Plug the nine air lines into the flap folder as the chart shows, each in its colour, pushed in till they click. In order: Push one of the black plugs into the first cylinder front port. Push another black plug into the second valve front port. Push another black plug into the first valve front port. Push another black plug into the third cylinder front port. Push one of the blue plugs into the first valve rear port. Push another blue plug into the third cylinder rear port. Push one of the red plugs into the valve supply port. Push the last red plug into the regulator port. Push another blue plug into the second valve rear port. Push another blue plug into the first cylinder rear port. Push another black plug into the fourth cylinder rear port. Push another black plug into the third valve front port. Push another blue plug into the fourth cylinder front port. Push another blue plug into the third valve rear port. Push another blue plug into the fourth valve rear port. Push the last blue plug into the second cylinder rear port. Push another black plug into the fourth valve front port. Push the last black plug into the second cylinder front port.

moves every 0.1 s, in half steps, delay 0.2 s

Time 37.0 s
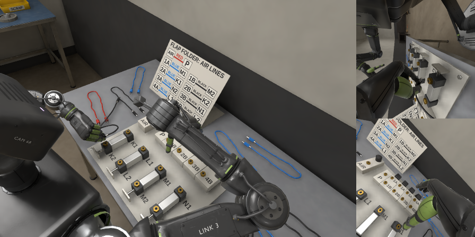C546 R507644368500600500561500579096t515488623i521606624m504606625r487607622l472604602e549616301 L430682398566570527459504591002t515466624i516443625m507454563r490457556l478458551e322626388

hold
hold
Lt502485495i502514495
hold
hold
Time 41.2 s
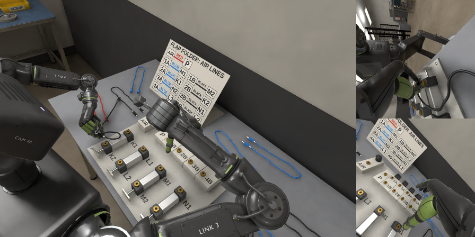C546 R507644368500600500561500579096t515488623i521606624m504606625r487607622l472604602e549616301 L425686404560571463552501586002t515466624i517443625m507454563r490457556l478458551e351619413

L500510503504522505500
L500516500507510505500
L500520497508504506500
L500520494507500508500
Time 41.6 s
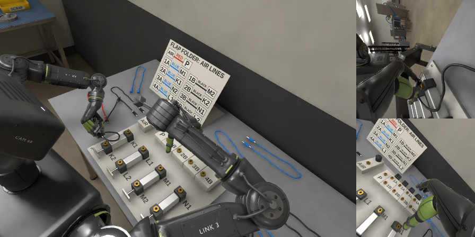C546 R507644368500600500561500579096t515488623i521606624m504606625r487607622l472604602e549616301 L425687406550572452569500572002t515466624i517443625m507454563r490457556l478458551e360619417

L502520496507500508500t502485496
L502520496508500506500
L502516496511498509500
L503510495513498512500
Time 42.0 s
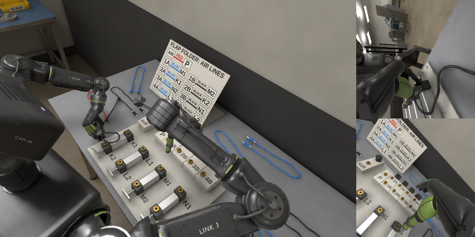C546 R507644368500600500561500579096t515488623i521606624m504606625r487607622l472604602e549616301 L425692405545577455570500571002t515466624i517443625m507454563r490457556l478458551e362620418

L503506495516500515500t502487495i502515495
L505506493516500515500t501489496i501512496
L506504492516500515500e518502506
L506504492516500515500
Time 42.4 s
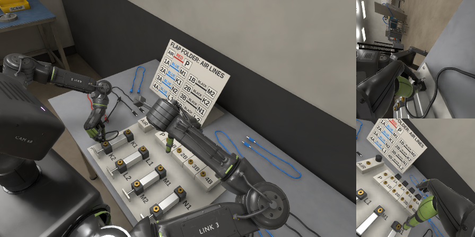C546 R507644368500600500561500579096t515488623i521606624m504606625r487607622l472604602e549616301 L425696405538585463570499571000t517462624i517445625m507454563r490457556l478458551e364619418

L503502495509500511500i502512495
hold
hold
hold
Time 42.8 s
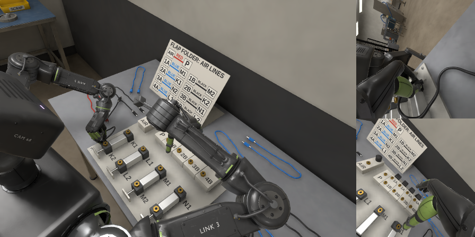C546 R507644368500600500561500579096t515488623i521606624m504606625r487607622l472604602e549616301 L425697404529591472570500571000t517462623i516445625m507454563r490457556l478458551e368618419

hold
hold
hold
L497482500492498488500t498489496
